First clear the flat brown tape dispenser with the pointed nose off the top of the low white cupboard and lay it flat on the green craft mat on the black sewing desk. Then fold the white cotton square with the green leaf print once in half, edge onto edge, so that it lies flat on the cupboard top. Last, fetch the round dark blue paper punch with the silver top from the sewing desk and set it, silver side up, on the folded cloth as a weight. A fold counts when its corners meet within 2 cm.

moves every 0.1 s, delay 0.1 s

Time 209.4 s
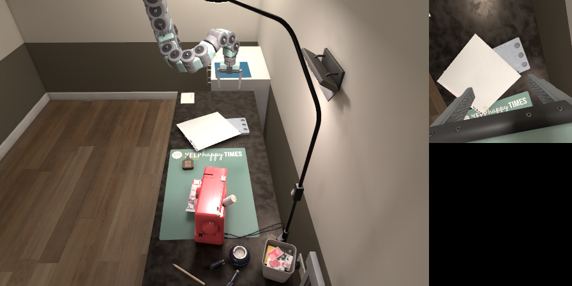C541 R523719620500600500600500492110e487652583

B500447500
B500443500
B500440500
B500438500
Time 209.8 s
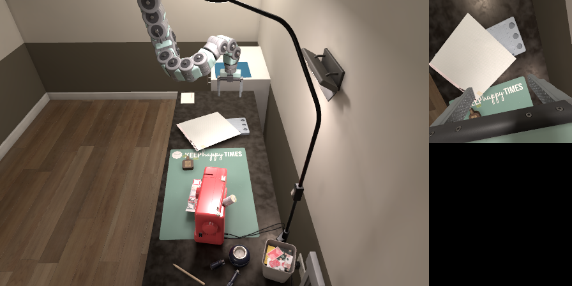C541 R523719596500600500600500492110e487652560

B499435501
B499433501
B500431500
B500429500
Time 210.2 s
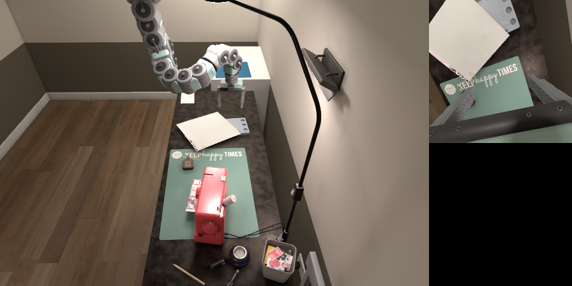C541 R524719567500600500600500492110e487652531

B499428500
B499427500
B500426500
B500425500
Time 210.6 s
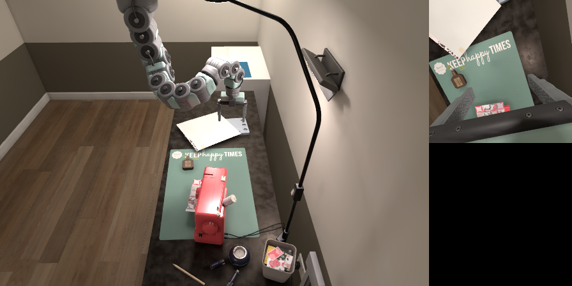C541 R524719535500600500600500492110e487652500

B500425500
B499426500
B499427500
B500427500
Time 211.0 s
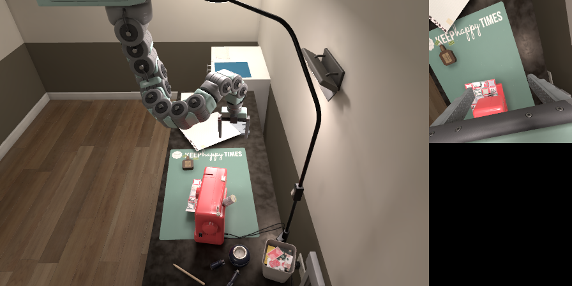C541 R524719503500600500600500492110e488652467

B500428500
B500429500
B499431500
B499434500
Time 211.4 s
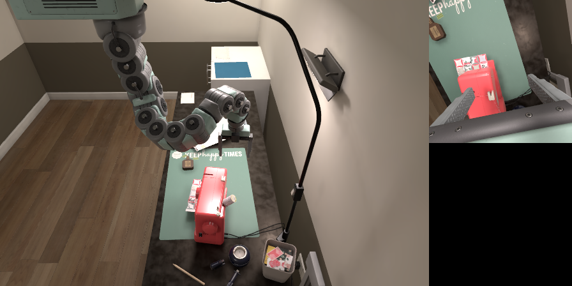C541 R525719471500600500600500492110e488652435

B500436500
B500439500
B500441500
B499444500
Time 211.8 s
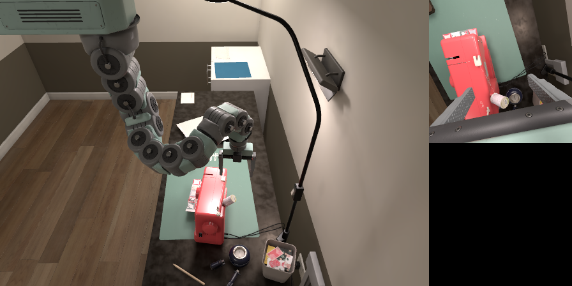C541 R525719443500600500600500492110e488652407

B500448500
B500452500
B500455500
B499459500
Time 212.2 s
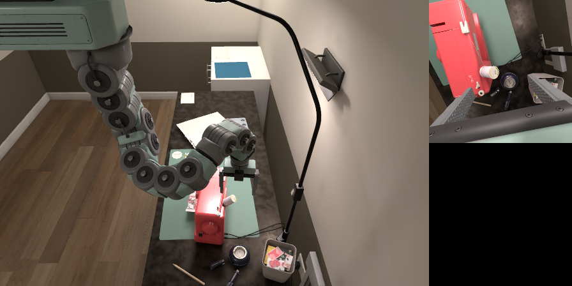C541 R525719421500600500600500492110e489652384

B500463500
B500468500
B500472500
B500477500
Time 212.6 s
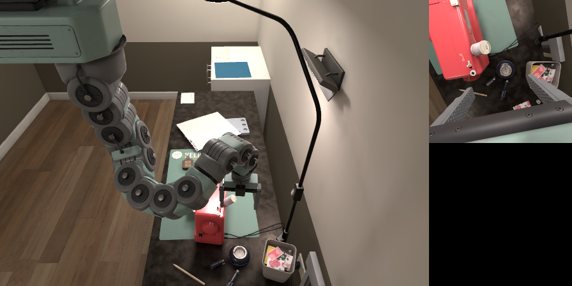C541 R525719405500600500600500492110e489652367

B500481500
B500486500
B500491500
B500496500
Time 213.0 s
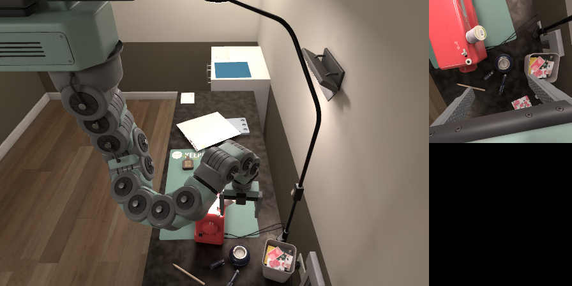C541 R525719398500600500600500492110e489652358

hold
hold
R502509495503501500500
R504519489506501499500e486517490
